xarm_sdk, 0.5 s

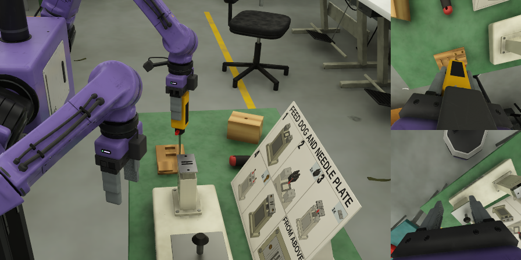R 319 -329 272, 0 0 -100, 36 93 0, 62. L 427 118 187, 0 -2 -100, -35 -94 2, 46. Base. Camera 424 -1017 812, 4 85 -52, 100 -3 2
right.set_servo_cartesian([319.4, -328.6, 271.6, -179.9, -0.2, 158.7])
right.set_gripper_position(562)
left.set_servo_cartesian([427.4, 118.3, 186.5, 179.0, -0.3, -20.3])
left.set_gripper_position(419)
base.move(0.0, 0.0, 0.0)

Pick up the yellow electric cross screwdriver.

right.set_servo_cartesian([319.1, -328.6, 271.7, -179.9, -0.2, 158.7])
left.set_servo_cartesian([426.8, 119.1, 184.1, 179.0, -0.4, -20.3])
left.set_gripper_position(331)
